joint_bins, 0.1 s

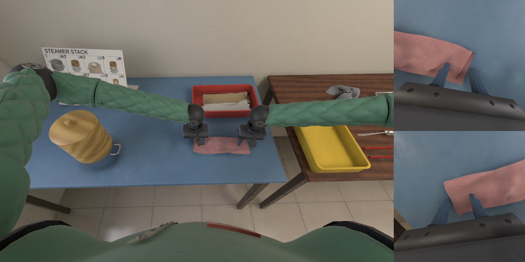R joints 74 55 -112 120 64 -62 73, 568 -235 19, 0 7 -100, 2 100 7, 47. L joints 74 30 -110 114 65 -67 90, 572 -2 21, 0 -7 -100, 2 100 -7, 46. Torso joints 805. Base. Head 0 55. Camera 136 -3 753, 57 0 -82, 0 -100 0

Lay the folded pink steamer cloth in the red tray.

127 128 128 127 128 129 128 108 127 128 128 128 127 128 128 107 128 128 128 128 128 128
